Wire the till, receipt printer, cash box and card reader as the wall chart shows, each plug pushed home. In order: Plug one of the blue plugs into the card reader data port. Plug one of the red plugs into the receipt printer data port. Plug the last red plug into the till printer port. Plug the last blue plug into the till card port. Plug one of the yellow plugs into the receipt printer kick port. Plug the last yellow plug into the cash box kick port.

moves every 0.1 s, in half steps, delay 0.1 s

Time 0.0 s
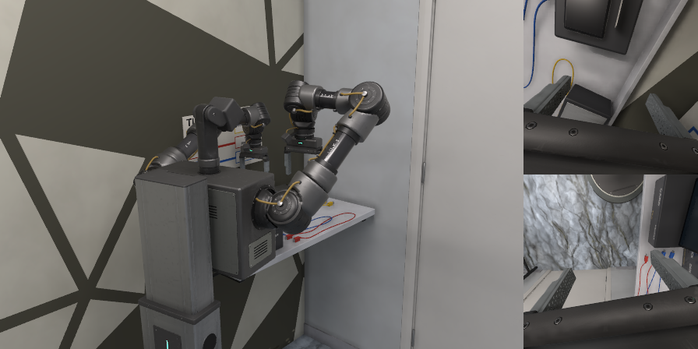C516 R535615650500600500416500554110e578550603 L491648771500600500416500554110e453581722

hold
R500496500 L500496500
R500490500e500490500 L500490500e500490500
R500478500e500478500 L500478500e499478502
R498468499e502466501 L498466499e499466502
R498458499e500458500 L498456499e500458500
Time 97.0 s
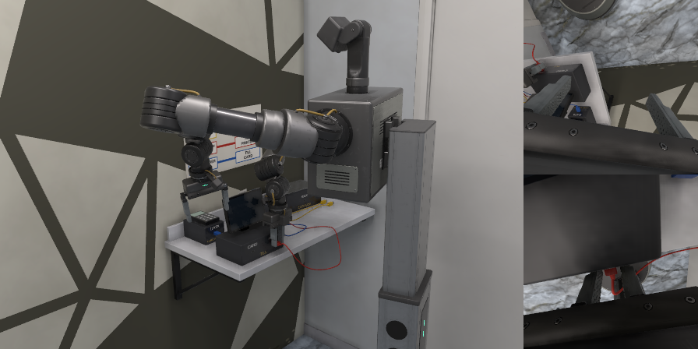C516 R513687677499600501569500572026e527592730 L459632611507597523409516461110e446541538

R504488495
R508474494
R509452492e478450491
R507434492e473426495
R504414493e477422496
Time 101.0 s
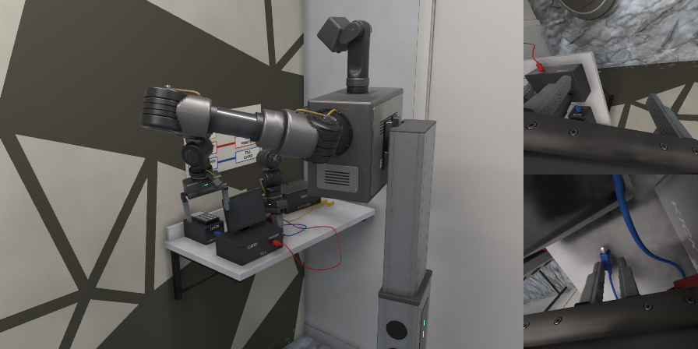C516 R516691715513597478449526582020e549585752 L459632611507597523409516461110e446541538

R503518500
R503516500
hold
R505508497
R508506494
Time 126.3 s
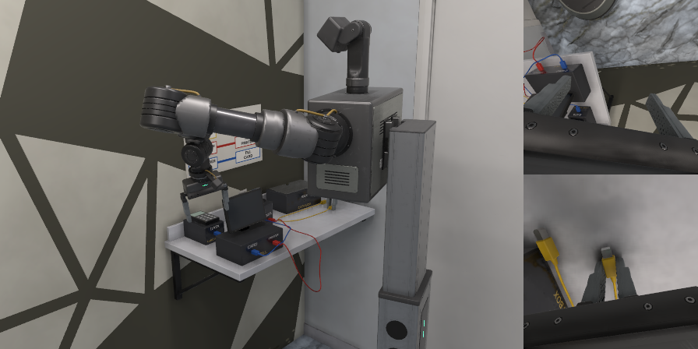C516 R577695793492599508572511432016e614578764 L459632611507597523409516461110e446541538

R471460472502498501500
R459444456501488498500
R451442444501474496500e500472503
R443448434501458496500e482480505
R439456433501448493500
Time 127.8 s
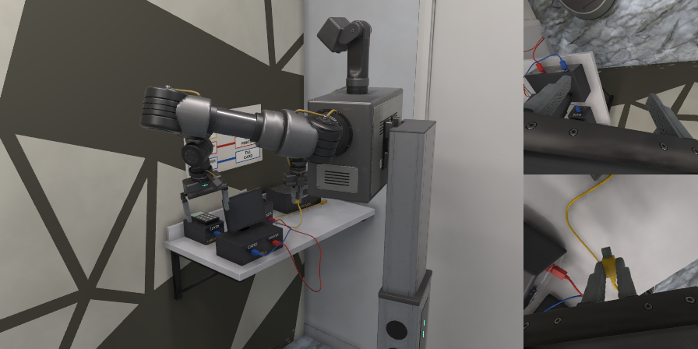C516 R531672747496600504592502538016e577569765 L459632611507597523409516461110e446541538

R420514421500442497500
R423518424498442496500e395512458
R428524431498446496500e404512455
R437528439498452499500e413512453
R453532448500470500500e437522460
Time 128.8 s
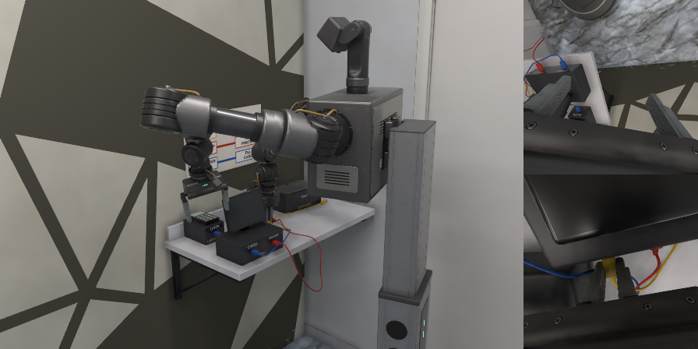C516 R503686720498600502556500583016e542579748 L459632611507597523409516461110e446541538

R500502500
hold
hold
hold
hold
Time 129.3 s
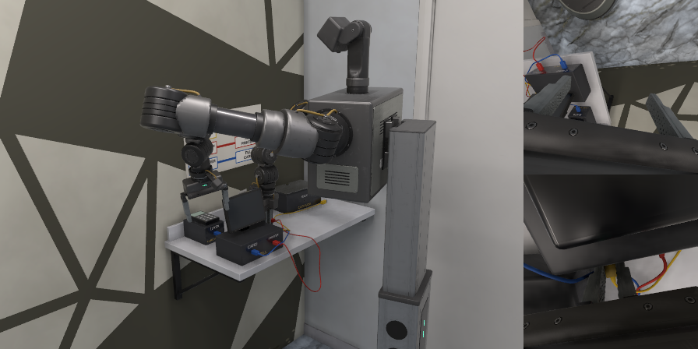C516 R503686720498600502556500583016e542580748 L459632611507597523409516461110e446541538

R497502503
R493502505
R492502506
R492502506
R493502505
R494502500
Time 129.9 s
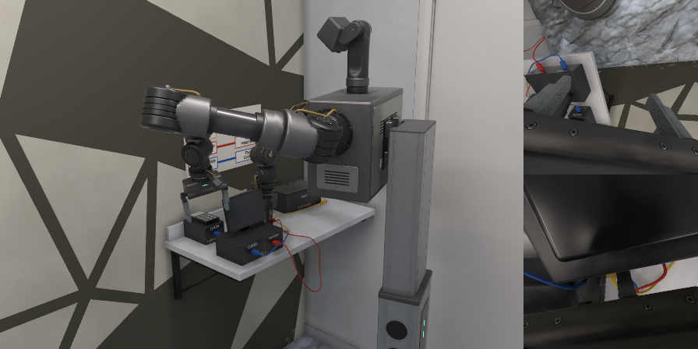C516 R501687721498600501556500583016e542580748 L459632611507597523409516461110e446541538

R496504502
R497506503
R495506506
R492506506
hold
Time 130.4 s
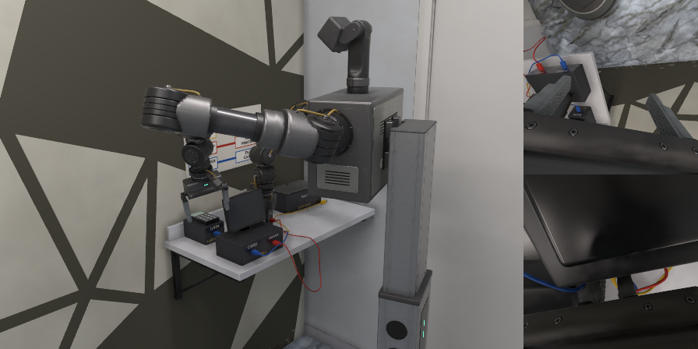C516 R500687721498600502556500583016e541580748 L459632610507597523409516461110e446541538

hold
R497506503
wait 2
R491506508
R487508512
R482508514
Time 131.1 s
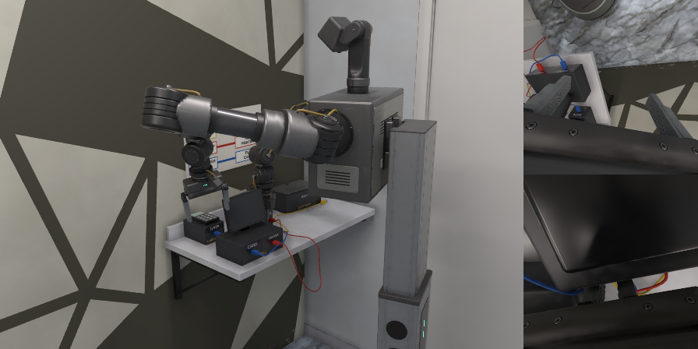C516 R500687722498600501556500583016e541580747 L459632610507597524409515461110e446541538

R482508514500500500500
R482508514
hold
hold
hold
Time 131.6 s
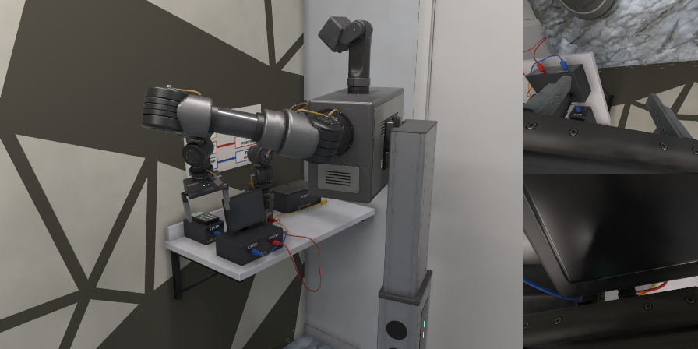C516 R499687722499600501555500583016e540580747 L459632610506597524409515461110e446541538

R495504506
R502502501
R506502500
R508500497
hold
hold
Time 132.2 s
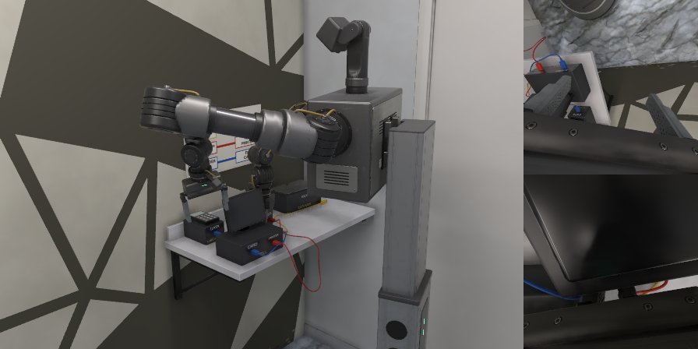C516 R499687722498600502556500583016e541580748 L458632611507597523409516461110e446541538

R501498498500500500500
hold
hold
hold
R500500500
hold
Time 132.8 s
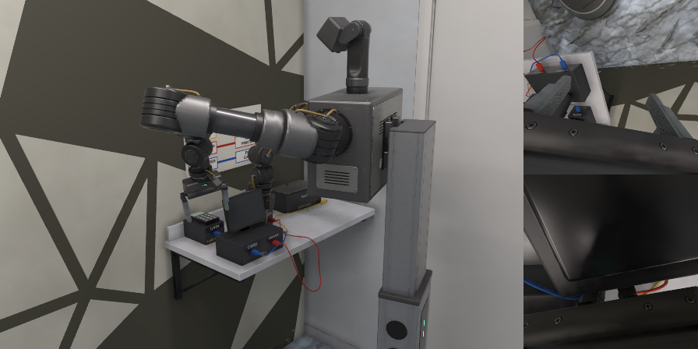C516 R499687722497600502556500583016e541580748 L459632611507597523409516461110e446541538

hold
hold
R501500498500500500515
R501500498500500500510
hold
hold
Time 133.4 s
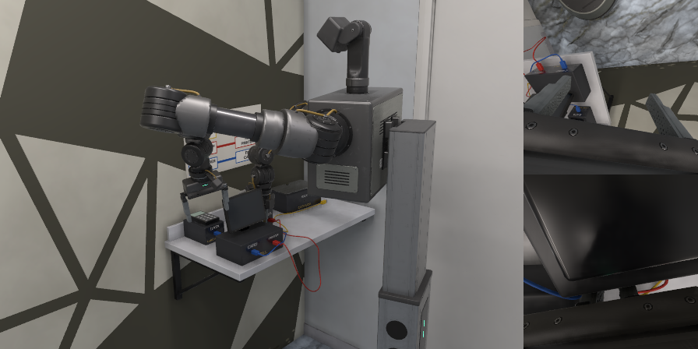C516 R499687722497600502556500583031e541580747 L459632611507597523409516461110e446541538

hold
hold
R506488500498500499500
R511472499
R513448503
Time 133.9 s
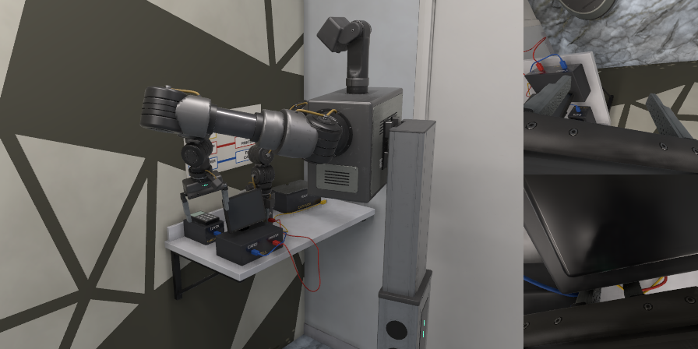C516 R500685722498600501556500583026e542579748 L459632611507597523409516461110e446541538

R515432510
R518418522
R526416531501502498500
R543432554501510498500
R558452573502522501500e579462546
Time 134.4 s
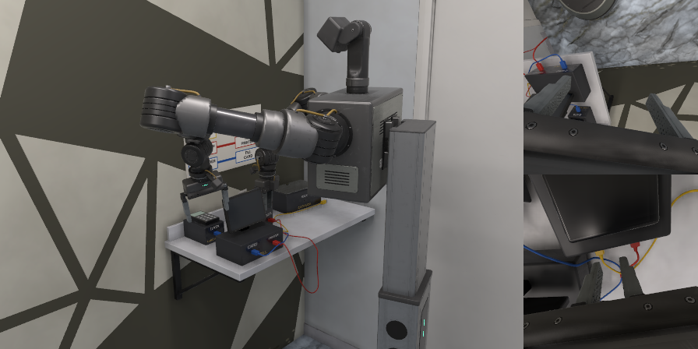C516 R506666729498600502558500582026e552566756 L459632610507597523409516461110e446541538

R568472584502540504500e592476544 Le500498500
R569484579503554505500
R573494580505560507500
R572498579505560507496
R572504579505562507500
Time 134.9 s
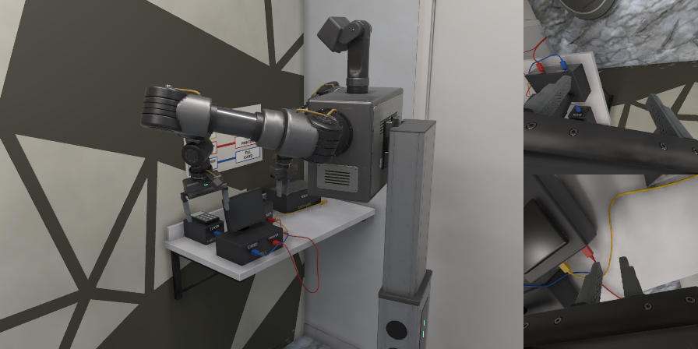C516 R524662749495600506587502549026e577563765 L459632611507597523409516461110e446541538

R570508578503562508500
R571512576502560510500
R576514577502560510500
R576514577504562511500e592508501
R571518576502562513500e588506497
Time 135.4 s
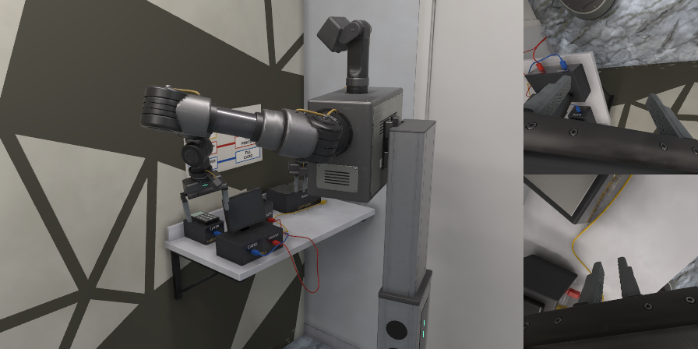C516 R543665768492599513600509497022e601566767 L459632611507597523409516461110e446541538

R567520578501560514500e580506493
R563522580501560514500
R563528582501560514500
R559530581500558516500
R559532584500560516500
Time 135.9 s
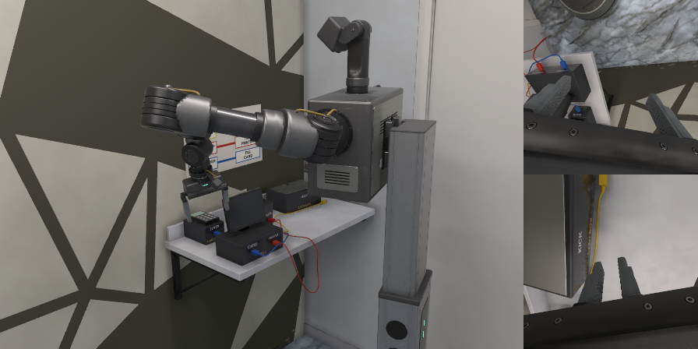C516 R560671788488597519582521447022e618569764 L459632611507597523409516461110e446541538

R552532583500558516500
R548536579498548514500
R540540570498536511500
R529542558500520506500
R515540543
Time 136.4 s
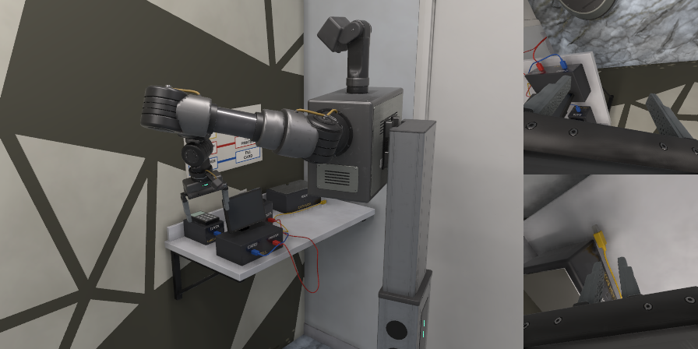C516 R572681806485596522554527421022e620572763 L459632611507597523409516461110e446541538

R506526524
hold
hold
hold
hold
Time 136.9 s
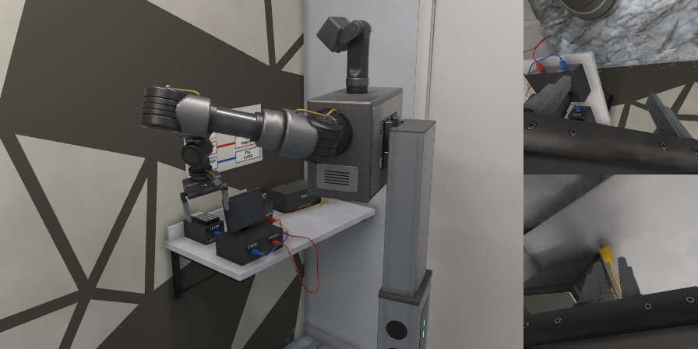C516 R573684809485596523554527421022e617574764 L459632611507597523409516461110e446541539

R507512514500502500500
R512524526500504500500
R506528529
R496524526e465516504
R493514517e475510502
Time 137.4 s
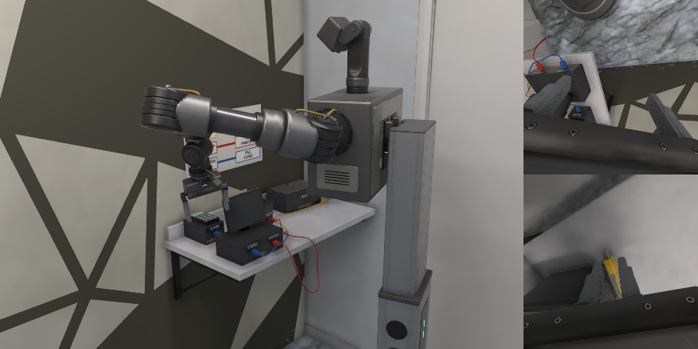C516 R574689814486596523553527420022e612577764 L459632611507597523409516461110e446541539

Re489504501
hold
hold
hold
hold
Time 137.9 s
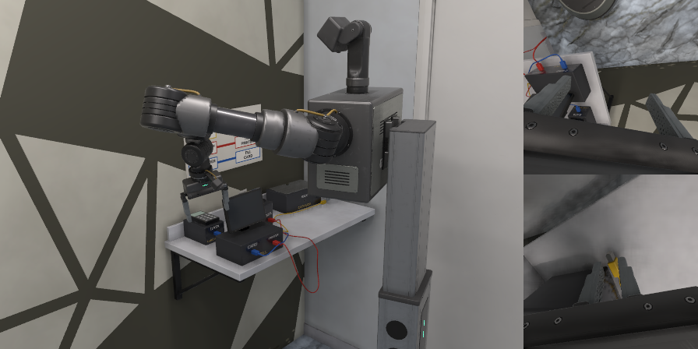C516 R573690815486596523553527420022e610578765 L459632611507597523409516461110e446541539

R500502500
R498506499
R497508500
R497510500
R499510502
R499510502
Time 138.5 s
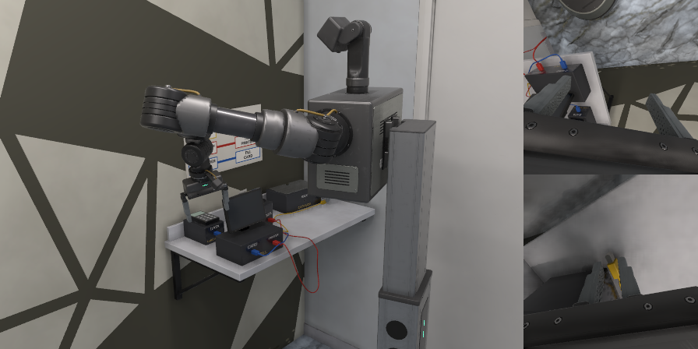C516 R573692815486596523553527420022e609579765 L459632611507597523409516461110e446541539

R497510503
R499508502
hold
hold
R500500500
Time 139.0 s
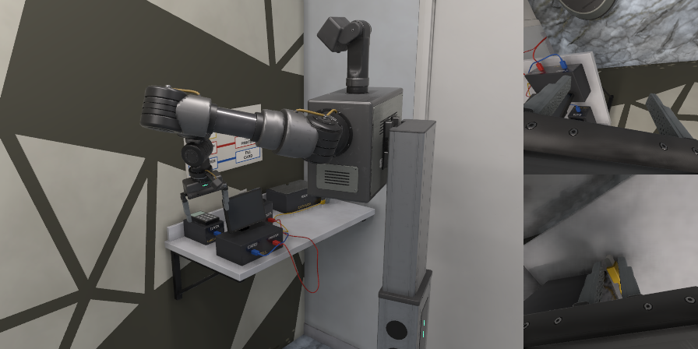C516 R573694816486596523553527420022e608581765 L459632611507597523409516461110e446541539

hold
R500500500500500500478
hold
hold
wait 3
R506498490
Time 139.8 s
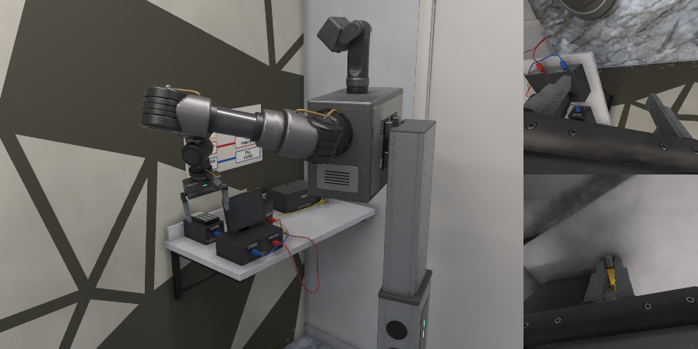C516 R573694816486596523553527420012e608581765 L459632611507597523409516461110e446541539

R516494479
R523492467494494498500
R526494459488488492500
R524498452482482484500
R522502448477478480500
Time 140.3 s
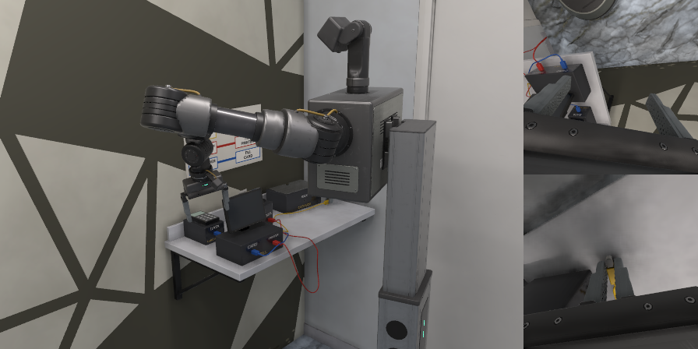C516 R578692807489598516560519422012e612578764 L459632611507597523409516461110e446541539

R518504446477476480500
R518506449479478481500
R512508460486486488500
R510512474492492493514
R508510485
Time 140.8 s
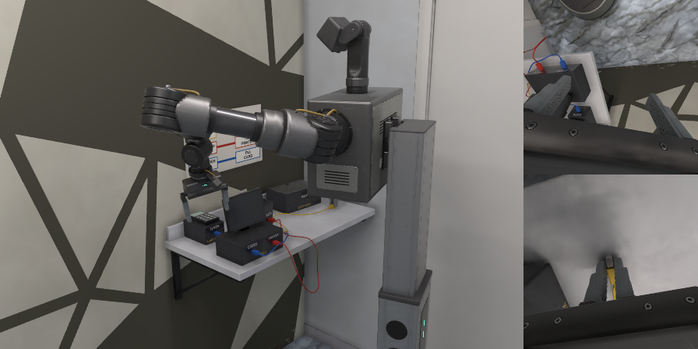C516 R581694797500600501572501431012e609578765 L459632611507597523409516461110e446541539

hold
R500502500
hold
hold
hold
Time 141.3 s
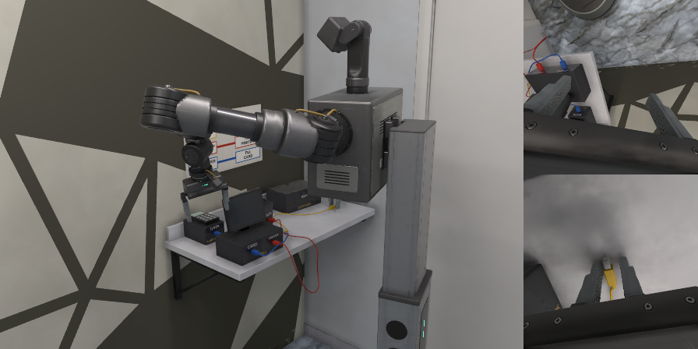C516 R581695796500600500573500431026e609578765 L459632611507597523409516461110e446541539

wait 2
R500480500503500503500
R500462497506500505500
R501456487511500512500
R499464477517500520500
R497472473521500524500
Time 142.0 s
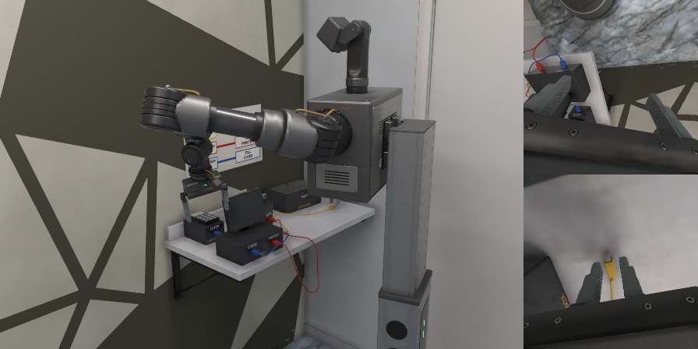C516 R581688794495600506573508432026e621573763 L459632611507597523409516461110e446541539

R496476475521500524500
R496484483512500516500
hold
hold
R499500502500500500500
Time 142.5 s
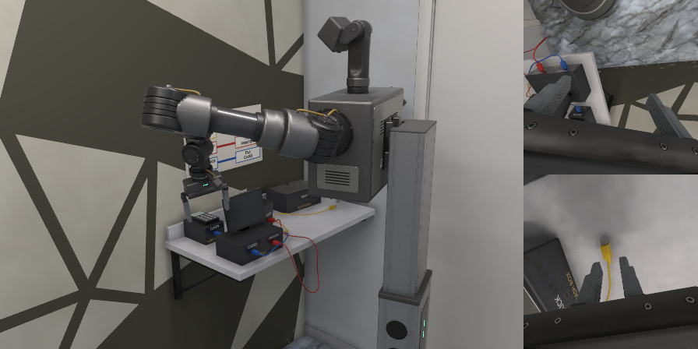C516 R580684790482597518570526434026e631571760 L459632611507597523409516461110e446541538

R500500500
hold
R502506501500500500494
R498518506500502500500
R495528509
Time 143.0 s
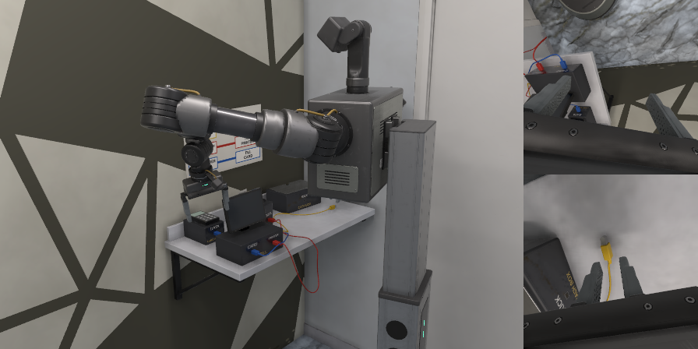C516 R580685791482597518570526434026e630571760 L459632611507597523409516461110e446541539

R495532509500502500505
R496524507
R499512502
R500502500
hold
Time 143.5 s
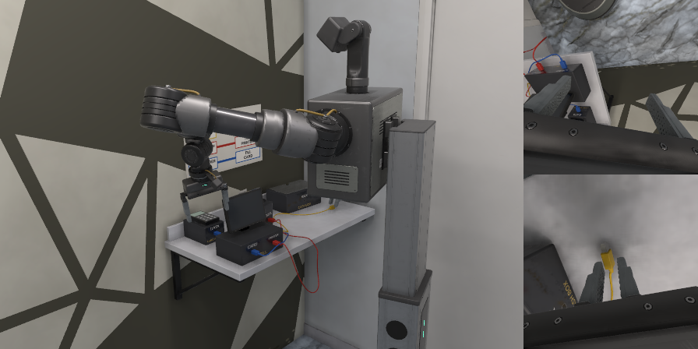C516 R579690792482597518569526433020e626573762 L459632611507597523409516461110e446541539

hold
hold
hold
R500510500
R502520501
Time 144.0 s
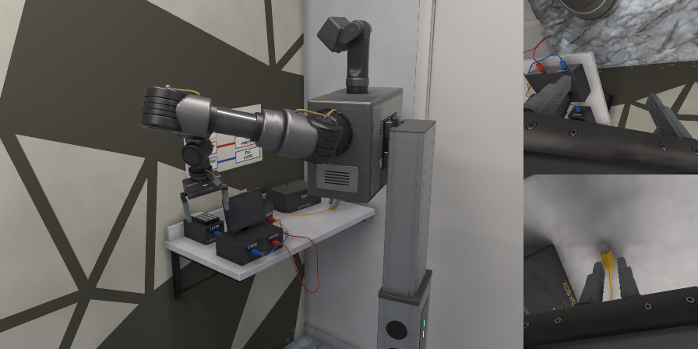C516 R579691792482597518569526433020e625574762 L459632611507597523409516461110e446541539

R502518501
R500508500
R496508505
R492506506
R489506509
